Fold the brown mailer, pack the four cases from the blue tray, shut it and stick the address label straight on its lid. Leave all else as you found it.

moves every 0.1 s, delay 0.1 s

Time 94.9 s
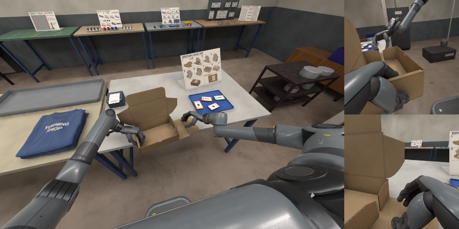C549 R520652361436575486464486592034t517521623i526572625m506572624r485572621e609576287 L451658328529584454407513465003t520461622i525441624m506442622r487443620e412608258 E486549

R498501502e499512493
Re499512493
Re498513492
Re497514492
Re497515491
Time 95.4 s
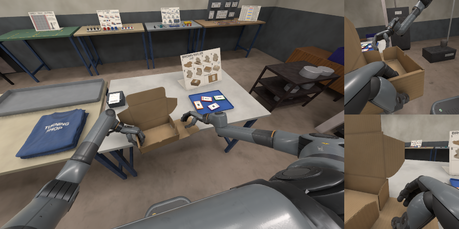C549 R520652361436576486464486592034t517521623i526572625m506572624r485572621e609582283 L451658328529584454407513465003t520461622i525441624m506442622r487443620e412608258 E486549

Re496516490
R499501501e495517489
R498501501e494519488
Re492521488
Re489523487
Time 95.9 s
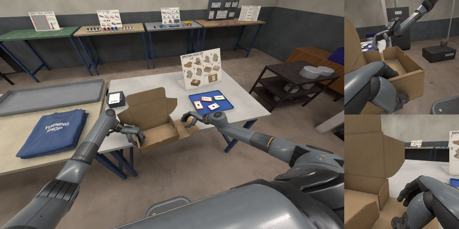C549 R520652360436575486464486592034t517521623i526572625m506572624r485572621e606592277 L451658328529584454407513465003t520461622i525441624m506442622r487443620e412608258 E486549

Re487524486
Re483525485
Re482524486
hold
hold
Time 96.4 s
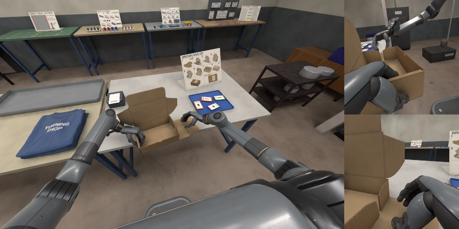C549 R520652360436575486464486592034t517521623i526572625m506572624r485572621e598605269 L451658328529584454407513465003t520461622i525441624m506442622r487443620e412608258 E486549

hold
hold
L499508496
L499504496493501499500
L498504497493506499500
L497504497494510499500
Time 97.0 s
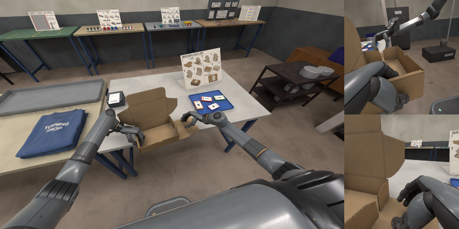C549 R520652360436576486464487592034t517521623i526572625m506572624r485572621e598605268 L451657328528584454407512466003t520461622i525441624m506442622r487443620e412608257 E486549

L498505497494508499500
L500505498
hold
hold
L501510498
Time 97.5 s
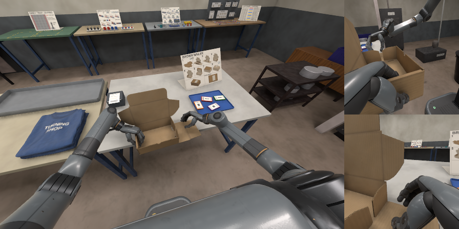C549 R521652360436576486464486592034t517521623i526572625m506572624r485572621e598605269 L450657328524583450404512474003t520461622i525441624m506442622r487443620e413605262 E486549

L501513498
L501513497495501500500
hold
hold
hold
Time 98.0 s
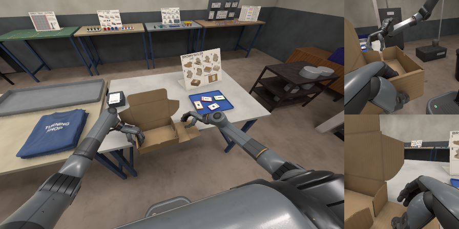C549 R520652360436576486464486592034t517521623i526572625m506572624r485572621e598605269 L450658328524584452404513475003t520461622i525441624m506442622r487443620e413606262 E486549

hold
R499500503501500500500
R498496504502500501500
R497491506504500503500
R497485508507501504500e502500497
R497480509510502505500e505497497 L501512498
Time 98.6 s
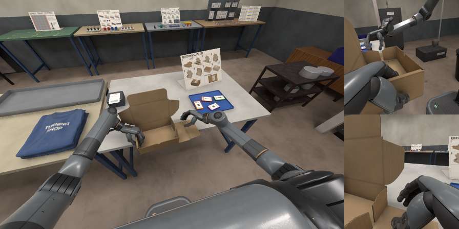C549 R520649362434574491465480592034t517521623i526572625m506572624r485572621e598606268 L450658328524584452404513475003t520461622i525441624m506442622r487443620e413606262 E486549

R497477511511503506500e505497496
R499474513512505506500e504498495
R501472514512506506500e504498494
R504472514512508506500e505498493
R507475514511510504500e506497492
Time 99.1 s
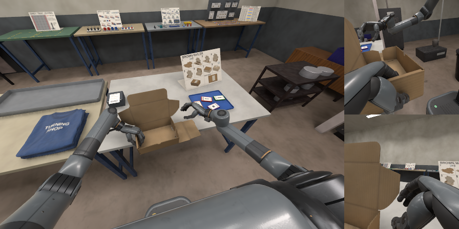C549 R519633368426566513476457587034t517521623i526572625m506572624r485572621e600604266 L450658328524584452404513475003t520461622i525441624m506442622r487443620e413606262 E486549

R511481513508511502500e506497492
R513486512505512500500e506497491
R515495510502513498500e506497491
R516504506498512496500e506496491
R514514501494510493500e505496491
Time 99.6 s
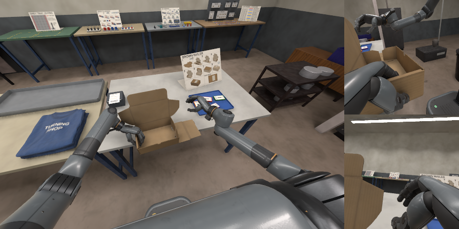C549 R527624374432564536495447585034t517521623i526572625m506572624r485572621e604602262 L450658328524584452404513475003t520461622i525441624m506442622r487443620e413606262 E486549

R515520498491509491500e504498491
R519524496489507490500e502500490
R522524497488505490500e500503490
R525523497488503491500e497505491
R524522496488500492500e494508490
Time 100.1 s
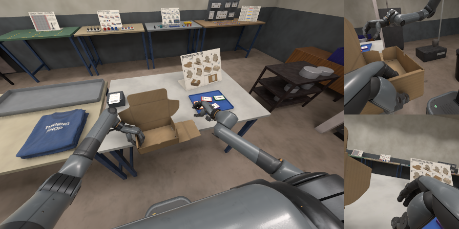C549 R538636371448580530499464593034t517521623i526572625m506572624r485572621e606601257 L450658328524584452404513475003t520461622i525441624m506442622r487443620e413606262 E486549

R522520493488497494500e493509490
R517516490490495496500e493509491
R512513487491492497500e493508491
R507511485492490499500e493507492
R503507485495490500500e494505493
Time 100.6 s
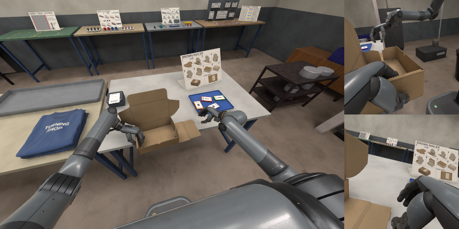C549 R548644363453588510488482598034t517521623i526572625m506572624r485572621e602605251 L450658328524584452404513475003t520461622i525441624m506442622r487443620e413606262 E486549

R501505487496490501500e496504493
R499503488497491502500e496504495
R498501491498492502500e497504496
R498500494499493502500e498502497
R499500497500496501500e499501498
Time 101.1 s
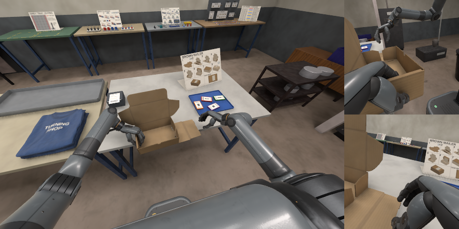C549 R548645355450586498472486595034t517521623i526572625m506572624r485572621e600608248 L450658328524584452404513475003t520461622i525441624m506442622r487443620e413606262 E486549

R500501500500498501500e499500499
hold
R499502503499500500500
hold
hold
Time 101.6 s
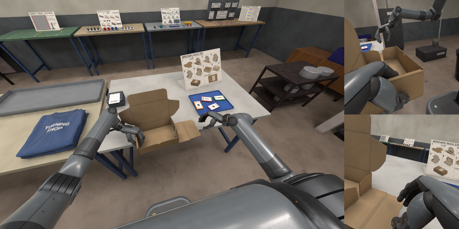C549 R548645354449586496470486594034t517521623i526572625m506572624r485572621e599608247 L450658328524584452404513475003t520461622i525441624m506442622r487443620e413606262 E486549

hold
hold
R501502503
hold
hold
R499501503
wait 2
R500502501 L501512496 B501500500
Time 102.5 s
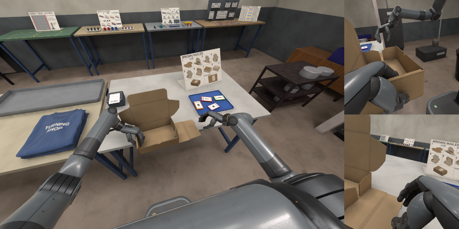C549 R548645354449586496470486594034t517521623i526572625m506572624r485572621e599608247 L450658328524584452404513475003t520461622i525441624m506442622r487443620e413606262 E486549

R501502498 L502512493 B504500500
R501502495 L503512490 B508500500
R502502492 L503512487 B510500500
R503502491 L504512485 B512500500
R503502489 L504512484 B513500500
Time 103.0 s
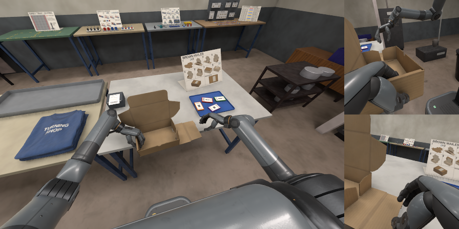C549 R549645350449586496470486594034t517521623i526572625m506572624r485572621e600608243 L451658325524584452404513475003t520461622i525441624m506442622r487443620e412607258 E486549

R503502489 L504512483 B514500500
R503501490 L504512484 B513500500
R502502491 L504512485 B512500500
R502501492 L504512487 B510500501
R502501494 L503512489 B508500500
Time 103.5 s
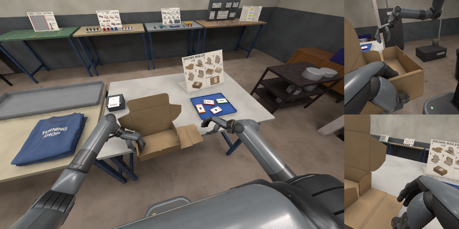C549 R551645344449586496470486594034t517521623i526572625m506572624r485572621e601606236 L452658318524584452404513475003t520461622i525441624m506442622r487443620e411611250 E486549

R501501498 L502512492 B505500500
hold
hold
R505510498506494501500t500499500i500501500m500502500r500501500 L500501502500500500500
R510520494512488502500t500493500i501507500m500508500r499507500
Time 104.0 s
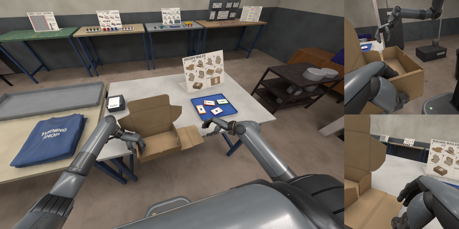C549 R552646342449586497468484594034t517521623i526572625m506572624r485572621e601606235 L453658316524585453404513475003t520461622i525441624m506442622r487443620e410612249 E486549

R512523491515487503500t500488500i501512500m500513500r499512500 Lr500503499
R513522490515487504500t500484500i502516500m500516500r499515500
R513522490515487503500t500487500i501513500m500512500r499513500
R513521491515486503500m500507500
R513522490515486503500
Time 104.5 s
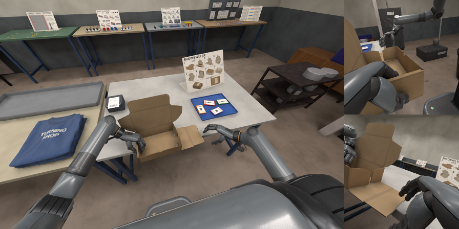C549 R558658336444582507449458575069t517504624i528590625m506590625r484590621e599607231 L453658316524585453404513474003t520461622i525441624m506442622r487443620e410612248 E486549

R513522490515486503500
R513522490515486502500t500499500
R513522491515487502500
R512522493514487502500
R511522495514486502500
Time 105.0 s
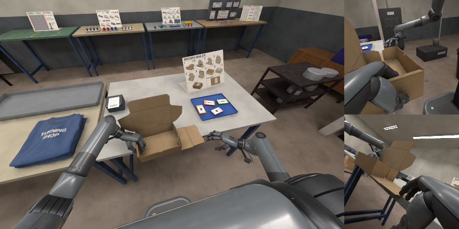C549 R565669331436576515436437545073t517502623i528591625m506591625r483592621e593613238 L453658316524585453404513475003t520461622i525441624m506442622r487443620e410612248 E486549

R509522498515486502500
R505523501514487503500
R497524503508492502500
R490525504
R488527503500500500500
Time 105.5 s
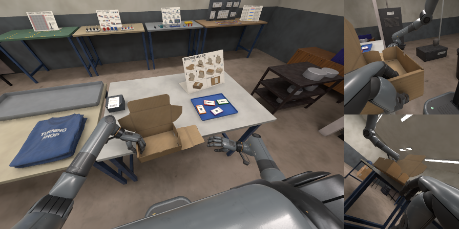C549 R566682331429568518434427517073t517502623i528591625m506591625r483592621e590614257 L453658316524585453404513475003t520461622i525441624m506442622r487443620e410612247 E486549

R485525502
R469515497500500502500
R455502492501499503500
R462479493501496502500
R478460498500493500500e507501470
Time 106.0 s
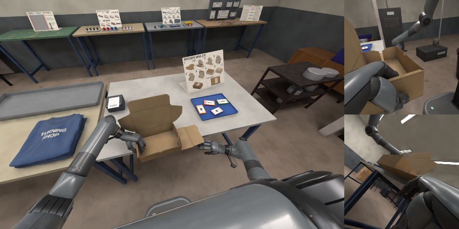C549 R550688329427566517436425515073t517502623i528591625m506591625r483592621e582618260 L453658316524585453404513475003t520461622i525441624m506442622r487443620e410612248 E486549

R489459501499492498500e513496480
R495467502499493496500e512495490
R497471503499493495500e511494496
R496470505499492495500m500501500e512493501
R490463509500488495500
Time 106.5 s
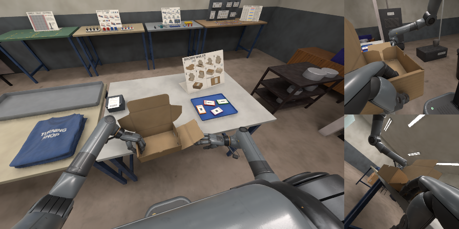C549 R546669330430571507429430507073t517502623i528591625m506591625r483592621e587617250 L453658316524585453404513474003t520461622i525441624m506442622r487443620e410612248 E486549

R482455513500484496500
R472458514500483498500
R464467512500484499500
R459476510500486500500m500502500
R459484507500489500500
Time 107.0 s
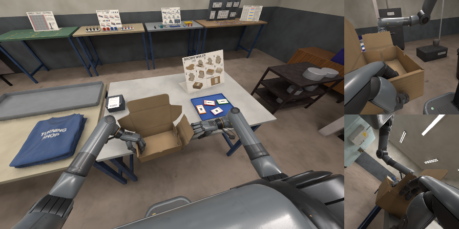C549 R532648336435575487427433486073t517502623i528591625m506591625r483592621e589614262 L453658316524585453404513474003t520461622i525441624m506442622r487443620e410612248 E486549

R474492503500494500500
R491498501
Rm500499500
hold
hold
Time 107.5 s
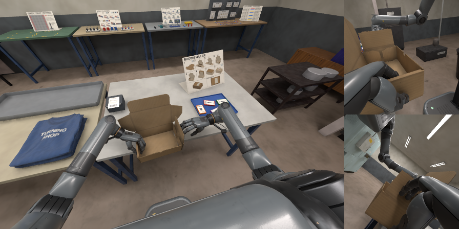C549 R523645337436575482428433480073t517502623i528590625m506592625r483592621e585614270 L453658316524585453404513475003t520461622i525441624m506442622r487443620e410612248 E486549

R500500500
R500499499
R500499498
Ri500502500
hold
R500500500
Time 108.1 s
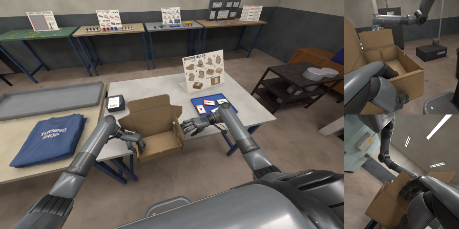C549 R523645336436574482428433480073t517502623i528591625m506591625r483592621e586614269 L453658316524585453404513475003t520461622i525441624m506442622r487443620e410612248 E486549

hold
R499499499t500504500i500498500m500497500r500497500
R495495497500500499500t500510500i499492500m500491500r501491500
R491492495t500512500i499489500m500488500r501488500
R486491495500500499500t500512500i499489500m500488500r501488500
R483493495t500510500i499489500m500489500r501489500
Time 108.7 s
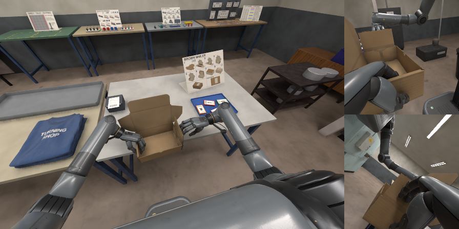C549 R520643335436575482428434480053t517512624i527581625m506581625r484582621e586614268 L453658316524585453404513475003t520461622i525441624m506442622r487443620e410612248 E486549

R482496494t500508500i500495500m500495500r500495500
R483499494t500502500i500495500m500497500r500496500
R484503495t500502500
R486506496t500502500i500499500m500498500r500498500
R488507497t501509499i500498500m500497500
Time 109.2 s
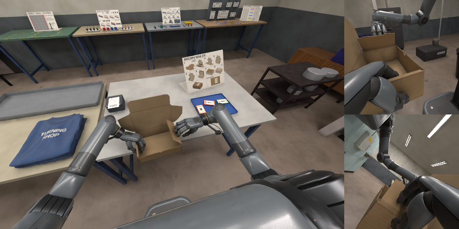C549 R512642332437575482427434480033t517520624i525568624m506572624r485573621e584616266 L453658316524585453404513475003t520461622i525441624m506442622r487443620e410612248 E486549

R490508498t500501500i500505501m500501500
R492508499i501507501
R495507499i501509501m500502500
R497505500501501498500
R499504501i500501500
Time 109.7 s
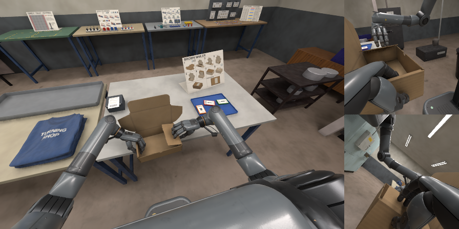C549 R508644331437575482427434480034t517522624i526574625m506571624r485572621e582617266 L453658316523585453404513475003t520461622i525441624m506442622r487443620e410612248 E486549

R499503501500500498500i500498500
R499503501500500497500m500500501
Ri500498500
hold
R500502501
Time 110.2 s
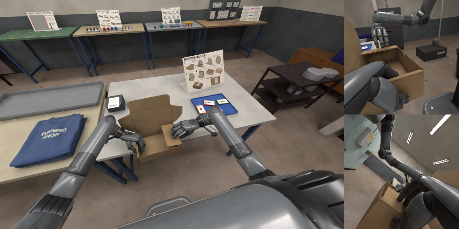C549 R508645332439577483425437480034t517521624i526572625m506572625r485572621e582617266 L453658316524585453404513475003t520461622i525441624m506442622r487443620e410612248 E486549

hold
hold
R499505499503500491500t500504500i500495500r500495500
R498508497505500483500t500505500
R497510496505500480500t500505500i500498500r500495500
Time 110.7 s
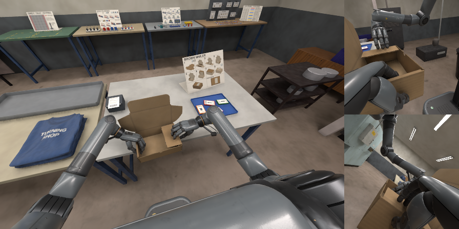C549 R508646331446583486420444478032t517523624i526570625m506573625r485570621e583616266 L453658316524585453404513475003t520461622i525441624m506442622r487443620e410612248 E486549

R497512497505500480500t500501499i500498499m500499499r500496500
R496513498505500481500t501504499i500496499m500498499r500499500
R496515498505500481500r500498499
R497515500505501483500t501505500m500498500
R497516501504501486500t500505499
